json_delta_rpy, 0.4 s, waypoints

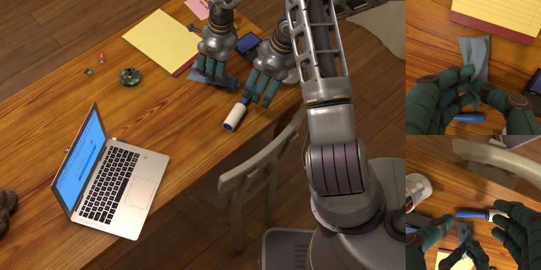R 585 328 122, 7 14 -99, -93 38 -1, 89, tips 0 -60 232, 37 58 234, 0 57 235, -37 58 235. L 684 491 63, 0 1 -100, 92 -39 0, 0, tips 0 11 229, 37 -9 232, 0 -17 234, -37 -10 232. Camera -635 497 1679, 54 2 -84, 6 -100 2

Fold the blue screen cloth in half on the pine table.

{"right": {"position": {"x": 0.1, "y": 0.0, "z": -0.1}, "thumb": {"thumb_x": 0.0, "thumb_y": -0.6, "thumb_z": 0.1}, "index": {"index_x": 0.0, "index_y": 0.4, "index_z": 0.0}, "middle": {"middle_x": 0.0, "middle_y": 0.4, "middle_z": 0.1}, "ring": {"ring_x": 0.0, "ring_y": 0.4, "ring_z": 0.0}}, "left": {"position": {"x": 4.7, "y": -1.2, "z": 6.5}, "rotation": {"roll": -0.1, "pitch": 0.1, "yaw": 0.5}, "thumb": {"thumb_x": 0.0, "thumb_y": -7.2, "thumb_z": -2.7}, "index": {"index_x": 0.0, "index_y": 1.3, "index_z": 0.0}, "middle": {"middle_x": 0.0, "middle_y": 9.0, "middle_z": -2.5}, "ring": {"ring_x": 0.0, "ring_y": 1.6, "ring_z": 0.0}}}
